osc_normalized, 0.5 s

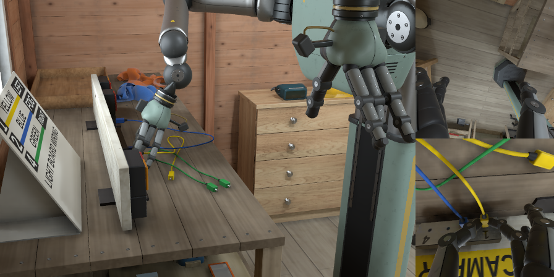R 554 -217 55, 51 -4 -86, 13 99 3, 7, tips 0 -13 144, 23 78 145, 0 12 146, -23 77 145. L 434 469 325, 0 0 -100, 0 -100 0, 126, tips 0 76 145, 23 -101 130, 0 -74 147, -23 -101 130. Base. Camera 889 1013 541, -38 -86 -34, -92 40 1

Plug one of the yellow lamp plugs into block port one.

[0.027, -0.002, 0.006, 0.000, 0.000, 0.000, 1.00, 0.000, 0.000, 0.000, 0.000, 0.000, 0.000, 0.000, 0.000, 0.000, 0.000, 0.000, 0.000, 0.000, 0.000, 0.000, 0.000, 0.000, 0.000, -1.00, 0.000, 0.000, 0.000, 0.000, 0.000, 0.000, 0.000, 0.000, 0.000, 0.000, 0.000, 0.000, 0.000, 0.000, 0.000]
